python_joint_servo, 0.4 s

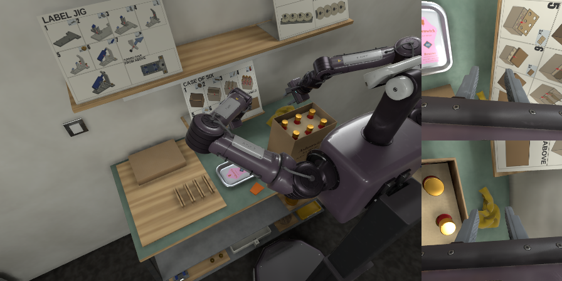R joints 119 42 -123 109 -55 -12 -117, 583 -178 344, 53 3 -85, 85 0 53, 40. L joints 120 43 -125 109 -51 -11 61, 584 170 344, 53 -9 -85, 85 -1 53, 40. Torso joints 922. Base. Camera -188 611 1214, 61 -27 -75, -45 -89 -4
right.servo_j([2.077, 0.736, -2.150, 1.903, -0.962, -0.214, -2.033])
right.gripper.move(0.040)
left.servo_j([2.090, 0.754, -2.176, 1.907, -0.895, -0.185, 1.070])
left.gripper.move(0.040)
torso.move(0.922)
base.move(0.000, 0.000, 0.000)

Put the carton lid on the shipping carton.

right.servo_j([2.077, 0.736, -2.149, 1.904, -0.963, -0.214, -2.032])
left.servo_j([2.090, 0.756, -2.176, 1.908, -0.894, -0.185, 1.070])
base.move(0.003, 0.113, 0.000)
